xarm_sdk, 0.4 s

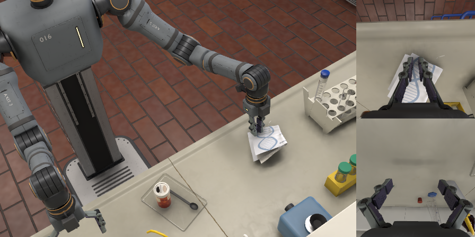R 642 -217 1017, 27 0 -96, 0 100 0, 106. L 558 438 913, 11 0 -99, 0 100 0, 13. Camera 1173 -160 2029, -56 28 -78, 53 84 -8
right.set_servo_cartesian([642.1, -217.0, 1016.5, -179.7, 15.8, -180.0])
right.set_gripper_position(850)
left.set_servo_cartesian([557.8, 438.5, 913.3, 179.8, 6.4, 179.9])
left.set_gripper_position(101)

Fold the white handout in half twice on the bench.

right.set_servo_cartesian([642.2, -216.9, 1016.4, -179.7, 15.8, -180.0])
left.set_servo_cartesian([558.0, 438.2, 918.8, 180.0, 6.6, 179.9])
